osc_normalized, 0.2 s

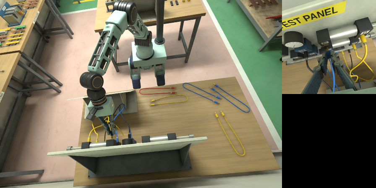R 661 -223 308, 50 0 -87, 1 -100 0, 13. Base. Camera 819 -11 967, -46 -6 -89, 8 99 -11

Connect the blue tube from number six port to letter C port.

[0.016, 0.006, 0.007, 0.005, 0.012, -0.014, 1.00, 0.000, 0.000, 0.000]
